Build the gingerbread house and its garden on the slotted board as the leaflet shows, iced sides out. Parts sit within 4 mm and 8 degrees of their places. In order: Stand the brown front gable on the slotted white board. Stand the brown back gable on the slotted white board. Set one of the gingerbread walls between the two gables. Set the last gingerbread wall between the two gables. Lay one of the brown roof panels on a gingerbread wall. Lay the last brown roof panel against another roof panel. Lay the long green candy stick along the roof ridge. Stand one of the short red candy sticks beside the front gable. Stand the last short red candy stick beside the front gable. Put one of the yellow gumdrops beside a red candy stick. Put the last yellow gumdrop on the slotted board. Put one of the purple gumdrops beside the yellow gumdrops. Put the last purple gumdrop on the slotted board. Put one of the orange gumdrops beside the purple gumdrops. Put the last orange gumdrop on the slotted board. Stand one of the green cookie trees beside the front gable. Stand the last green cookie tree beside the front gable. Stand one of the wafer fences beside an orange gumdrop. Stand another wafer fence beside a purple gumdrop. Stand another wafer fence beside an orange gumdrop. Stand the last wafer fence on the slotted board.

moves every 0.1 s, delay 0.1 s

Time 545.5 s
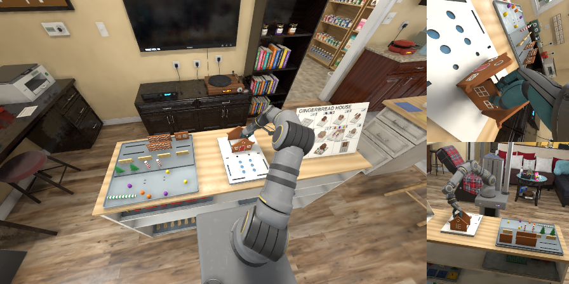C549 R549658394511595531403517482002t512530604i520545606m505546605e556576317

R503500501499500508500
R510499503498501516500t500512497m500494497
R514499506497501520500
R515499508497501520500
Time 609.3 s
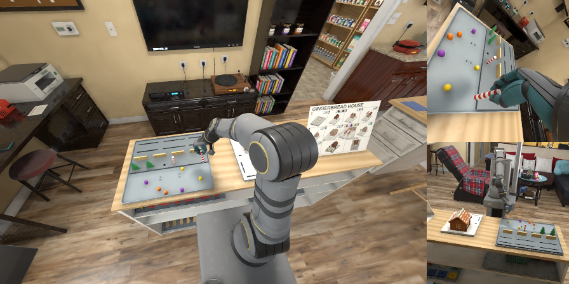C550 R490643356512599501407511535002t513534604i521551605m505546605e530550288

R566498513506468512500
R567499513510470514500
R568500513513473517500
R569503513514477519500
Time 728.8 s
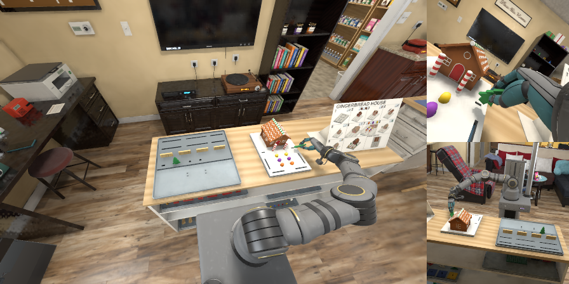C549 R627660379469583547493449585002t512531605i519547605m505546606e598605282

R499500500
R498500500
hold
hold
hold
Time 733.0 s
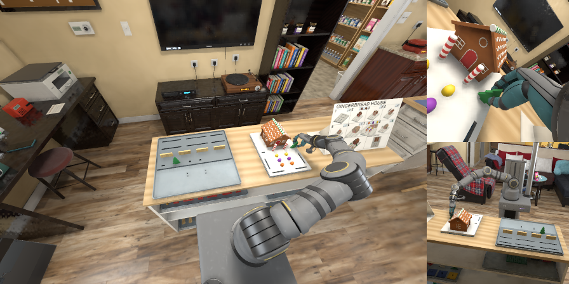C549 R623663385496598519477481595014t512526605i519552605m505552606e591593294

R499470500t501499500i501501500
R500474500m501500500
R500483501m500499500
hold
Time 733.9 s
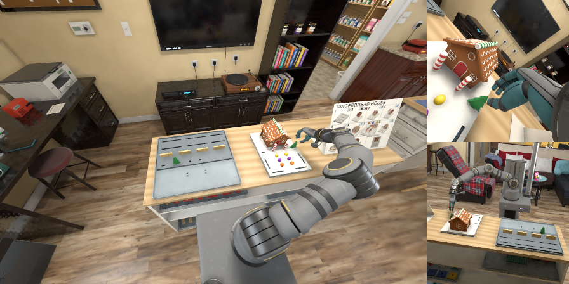C549 R623652385496598519477481595017t513525604i520554605m505554605e589587293

R462491475498501498500
R447489468496501497500
R432491466492501496500
R422493468488501494500
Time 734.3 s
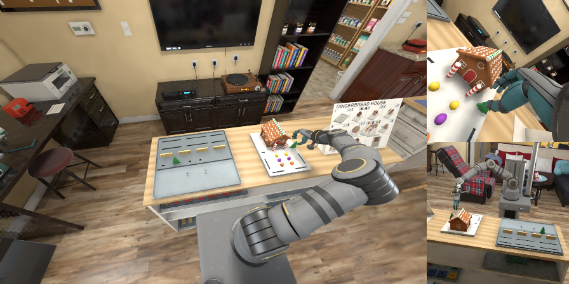C549 R615649380498598518478482596028t513519604i520560605m505560605e586576287

R417497475484502493500
R414499481482503492500
R413500486481503492500
R413500490481503492500
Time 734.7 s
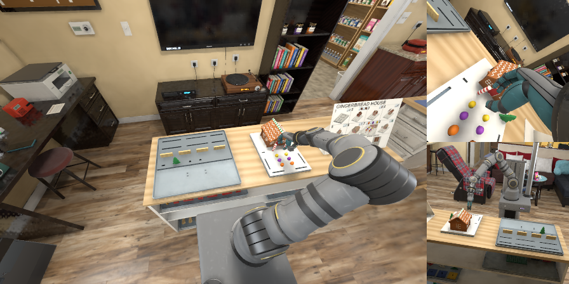C549 R589648370505600503478498598029t513519604i520560605m505560605e569560283

R412501492483503492500
R411501494485503493500
R409501495489503494500
R408502495493503495500
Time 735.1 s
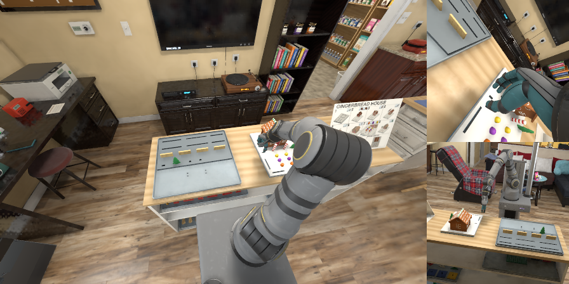C549 R562649366514598484482519597029t513519604i520560605m505560605e549552287

R407503495498502496500
R406503494502502497500
R407503494507500499500
R407502493510500500500
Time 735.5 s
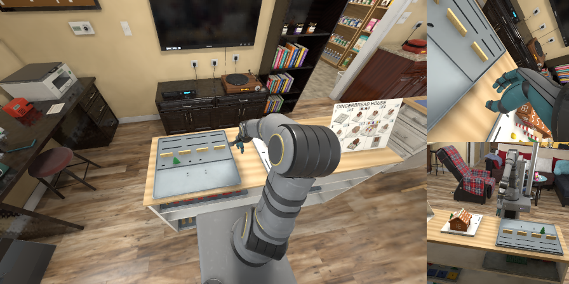C549 R533650364518596478486524596029t513519604i520560605m505560605e537551287

R408502493513499501500
R408503493514498502500
R408504493515498502500
R408504493515498503500e469510513
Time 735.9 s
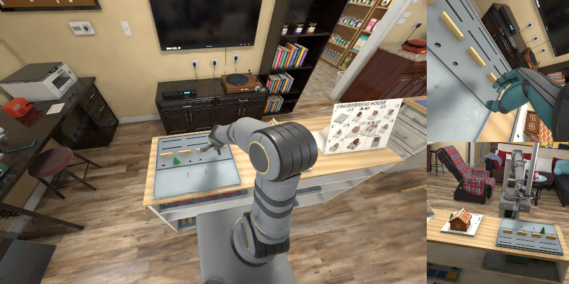C549 R501651362519598492485511598029t513519604i520560605m505560605e526552288

R407503494513498503500
R407503494510498503500
R412502495506499502500
R420502495
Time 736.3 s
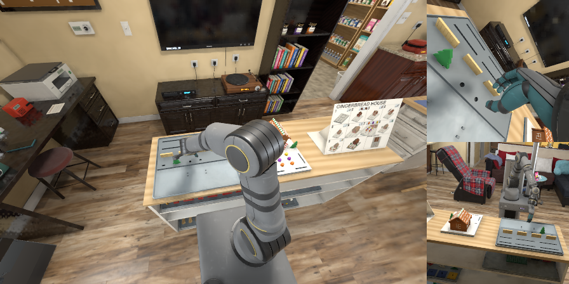C549 R475652361518598504483499598029t513519604i520560605m505560605e518555292

R436502495
R453502496
R472501498
hold
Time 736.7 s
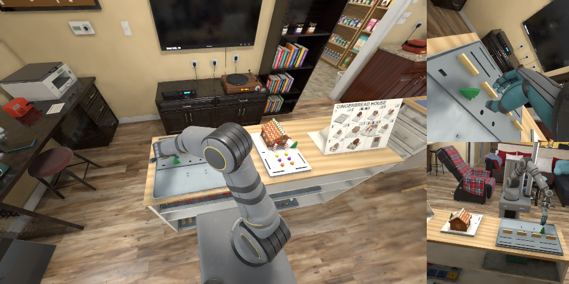C549 R452653359517598507483496598029t513519604i520560605m505560605e508562298

hold
hold
hold
hold
hold
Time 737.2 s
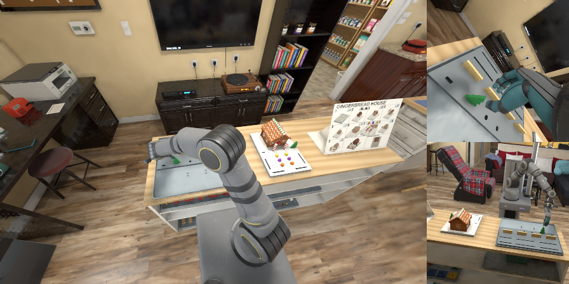C549 R449653359517598507482496598029t513519604i520560605m505560605e506564298

hold
R502499501
hold
hold
R502500500
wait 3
R500508500
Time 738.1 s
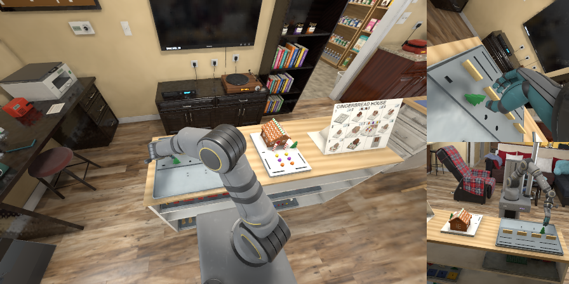C549 R449653359517598507482496598029t513519604i520560605m505560605e506564298

R500518499501500501500
R500526499
R500529499t500503500i500498500m500498500
R500528499t500506500i500496500m500496500
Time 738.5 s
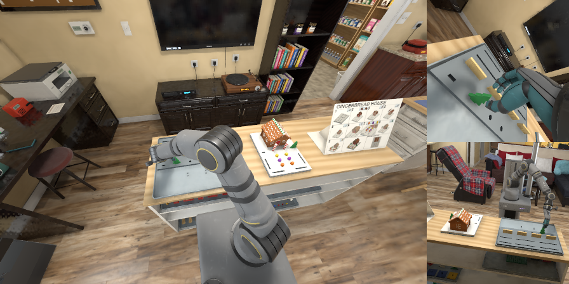C549 R449659359516598507483495598029t513519604i520560605m505560605e504565299

R500525499m500496500
R500516500t500505500i500496500m500496500
R501509500t500504500i500496500m500496500
Rt500504500i500496500m500496500
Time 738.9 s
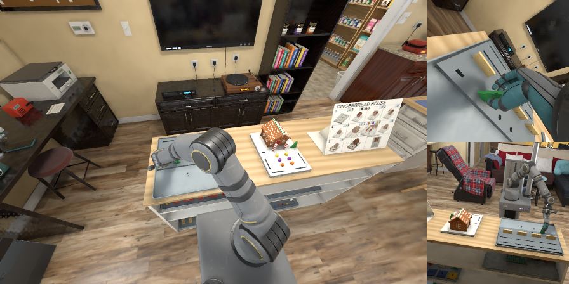C549 R449666358516598508482495598018t513525605i520556605m505555605e501569301

R501501500t500504500i500496500m500496500
Rt500504500i500496500m500496500
Rt500504500i500496500m500496500
R501497500t500504500i500496500m500495500
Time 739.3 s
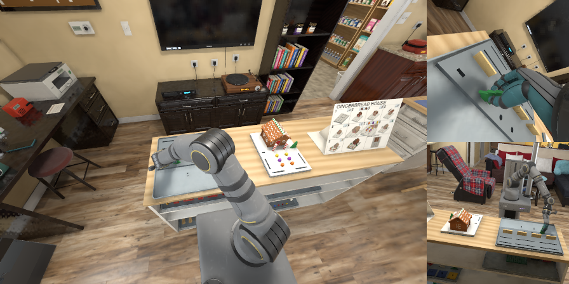C549 R449666358516598508482495598007t513530605i520550605m505549605e500569301

R501494500t500505500i500496500m500495500
R501490500t499500500i500495500m501500500
R501486500t500506498i499499499m500498499
R501482500t501511495i499497498m500496497
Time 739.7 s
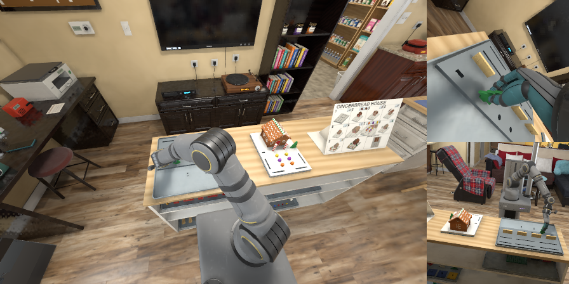C549 R449665358516598508482495598005t513530605i521547606m506548606e501568300

R501481501t502516494i499496498m499493497
R501485500t502514495m499493497
Ri499494498
Rt501512496
